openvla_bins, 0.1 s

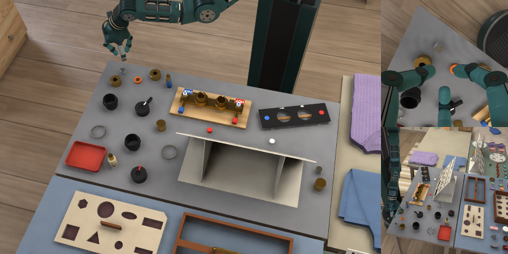R -269 -290 1588, 4 52 85, 98 13 -13, 31, tips 0 -24 153, 21 12 153, -20 12 152. Base. Camera 1321, -3 -52 -85

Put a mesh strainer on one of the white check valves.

125 127 129 128 128 128 53 128 128 128 128 128 128 128 128 128 128 128 128
